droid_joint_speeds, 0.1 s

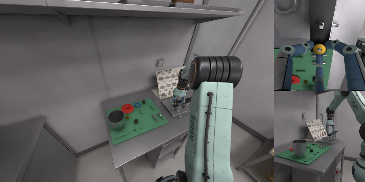R joints 46 27 91 7 57 167, 366 -377 137, 0 0 -100, -80 59 0, 29, tips 0 -22 147, 19 11 147, -20 11 146. Torso joints 280. Base. Camera 48 167 665, 70 -39 -60, -49 -87 0

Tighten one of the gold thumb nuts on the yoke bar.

[0.00, 0.00, 0.00, 0.00, 0.00, 0.00, 0.92, 0.000, 0.042, -0.020, -0.050, -0.028, -0.024, 0.050, -0.028, -0.025, 0.000, 0.000, 0.000, 0.00]
